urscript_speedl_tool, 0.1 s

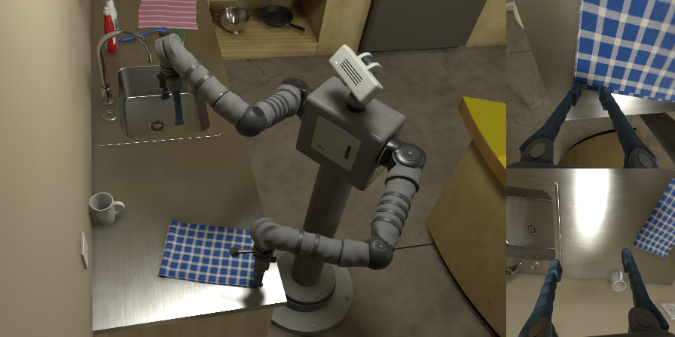R -176 1240 1350, 0 100 0, 45 0 -89, 124. L 150 1548 886, 0 100 -1, 7 1 100, 38. Camera 1567, 6 75 66, 100 -8 0

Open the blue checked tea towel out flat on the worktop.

speedl(in_tool([0.000, 0.000, 0.000, 0.00, 0.00, 0.00]), a=5) # right
rq_move(0) # right
speedl(in_tool([0.000, 0.000, 0.000, 0.00, 0.00, 0.00]), a=5) # left
rq_move(197) # left
